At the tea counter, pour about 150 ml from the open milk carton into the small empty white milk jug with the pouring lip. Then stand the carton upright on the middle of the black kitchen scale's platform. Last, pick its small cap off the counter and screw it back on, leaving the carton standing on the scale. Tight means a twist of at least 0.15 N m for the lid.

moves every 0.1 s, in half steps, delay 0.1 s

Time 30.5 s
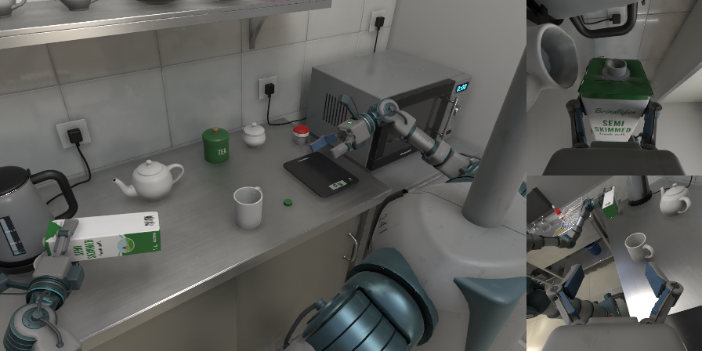C536 R541630457418531451464538585096e651650459 L400646391490502600509400503066e472670299

hold
hold
hold
hold
hold
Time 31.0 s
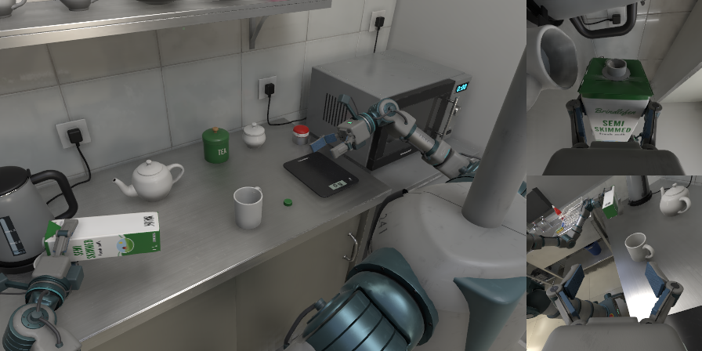C536 R541630458418531451464538585096e651650459 L400646390490502600509400503066e472670299

hold
hold
hold
hold
hold
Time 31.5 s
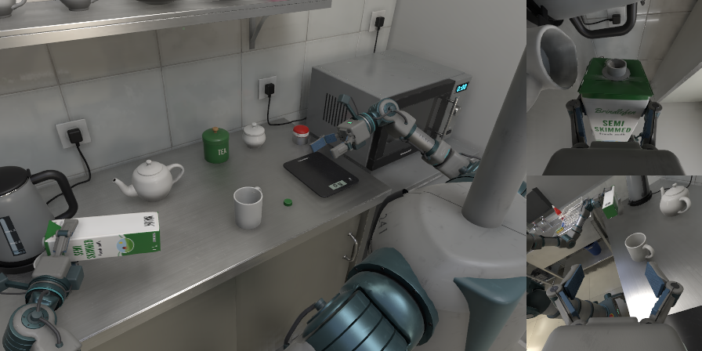C536 R541630457418531451464538585096e651650459 L400646390490502600509400503066e472670299

hold
hold
hold
R500498500502500499460 L504494499500500500500
R487508504509498489460 L506488500496500514500
